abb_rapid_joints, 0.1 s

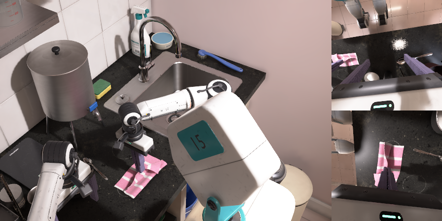R joints 102 37 -97 92 -76 92 -33, 472 -182 865, -9 0 -100, 99 -5 -9, 2. L joints 123 31 -96 91 -62 101 -119, 440 139 1027, 0 0 -100, 0 100 0, 128. Torso joints 246. Camera -92 471 1971, 41 -60 -69, -83 -55 -1
T_ROB_R: MoveAbsJ [101.9,37.4,-97.4,92.2,-76.3,92.5,-33.0], vmax, fine, tool0;
T_ROB_R: g_MoveTo 2.1;
T_ROB_L: MoveAbsJ [122.9,31.4,-95.8,90.8,-61.6,101.1,-119.3], vmax, fine, tool0;
T_ROB_L: g_MoveTo 128.0;
Set_torso [246.4];

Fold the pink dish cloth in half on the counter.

T_ROB_R: MoveAbsJ [101.7,36.7,-97.4,90.6,-76.7,92.5,-33.9], vmax, fine, tool0;
T_ROB_R: g_MoveTo 1.9;
